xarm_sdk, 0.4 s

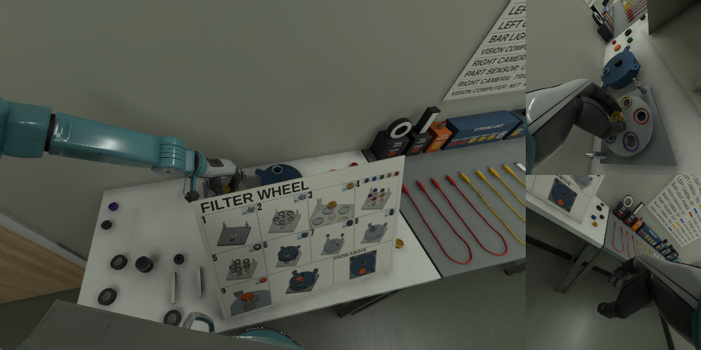R 142 -466 86, 0 0 -100, 100 0 0, 44, tips 15 17 124, 24 76 126, 7 77 125. L 485 186 50, -1 0 -100, -73 68 1, 17, tips 16 -30 124, 24 -62 125, 6 -63 125. Base. Head 10 52. Camera 122 14 616, 60 11 -79, 18 -98 0
right.set_servo_cartesian([142.0, -465.8, 85.9, 179.8, 0.0, 90.0])
right.set_gripper_position(390)
right.move_thumb(15.3, 17.2, 124.4)
right.move_index(23.9, 76.0, 125.6)
right.move_middle(6.9, 76.6, 125.4)
left.set_servo_cartesian([485.1, 186.3, 49.7, 179.7, -0.1, -132.8])
left.set_gripper_position(151)
left.move_thumb(16.4, -30.3, 124.0)
left.move_index(23.7, -61.8, 125.4)
left.move_middle(6.3, -62.8, 125.2)
base.move(0.0, 0.0, 0.0)
head.move(10.4, 52.1)

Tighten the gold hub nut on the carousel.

right.set_servo_cartesian([141.9, -465.9, 86.0, 179.8, 0.0, 90.0])
right.set_gripper_position(392)
right.move_thumb(15.2, 17.9, 124.4)
right.move_index(23.9, 76.1, 125.6)
right.move_middle(7.0, 76.7, 125.4)
left.set_servo_cartesian([487.0, 187.7, 49.7, 179.6, 0.2, -134.4])
left.set_gripper_position(19)
left.move_thumb(14.7, -39.3, 122.0)
left.move_index(22.8, -57.0, 123.8)
left.move_middle(6.3, -57.7, 124.1)
base.move(0.0, -0.1, 0.0)
